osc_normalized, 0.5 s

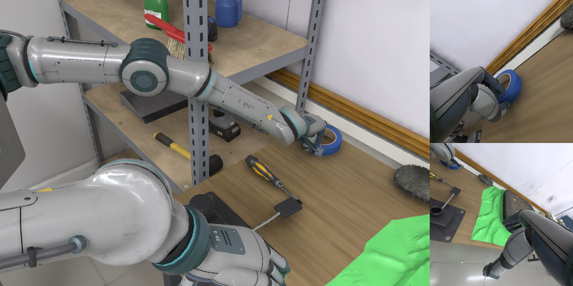R 564 -154 246, 0 1 -100, 92 39 1, 93, tips 15 -10 122, 21 103 119, 4 105 123, -13 105 119, -28 101 98. L 742 443 22, 12 31 -94, -55 -77 -32, 13, tips 16 -32 120, 23 -60 122, 6 -60 122, -8 -29 69, -17 -31 60. Camera 575 -422 684, -10 78 -62, 99 12 0

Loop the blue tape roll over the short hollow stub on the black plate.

[0.000, 0.000, 0.000, 0.000, 0.000, 0.000, -1.00, 0.000, 0.000, 0.000, 0.000, 0.000, 0.000, 0.000, 0.000, 0.000, 0.000, 0.000, 0.000, 0.000, 0.000, 0.000, -0.027, -0.038, 0.273, 0.000, 0.000, 0.000, 1.00, 0.000, -0.006, -0.003, -0.002, 0.007, -0.002, 0.000, 0.000, 0.000, 0.001, -0.001, -0.023, -0.004, 0.001, -0.007]
